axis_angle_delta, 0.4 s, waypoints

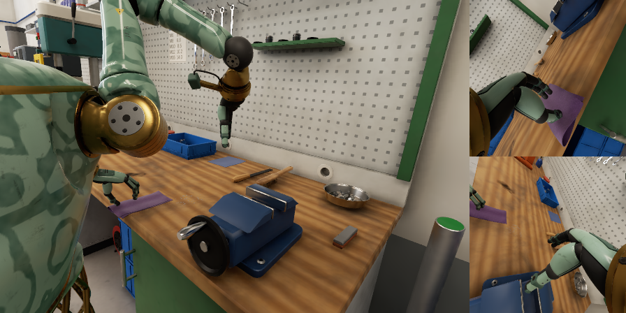R 277 -321 1133, 0 0 -100, 100 0 0, 81, tips 13 -10 103, 18 89 104, 3 90 105. L 383 -43 914, 26 -23 -94, -35 88 -31, 36, tips 13 -15 104, 18 -64 105, 3 -63 105. Camera -299 -312 1254, 96 -6 -27, -4 -100 6

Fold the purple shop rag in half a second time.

right position: 0.0 0.0 0.0; rotation: -0.80 -0.28 -0.53 0.1
left position: -1.4 2.2 0.6; rotation: -0.78 -0.27 0.57 27.8; gripper: 3.5; thumb: 0.0 0.0 0.0; index: 0.0 0.0 0.0
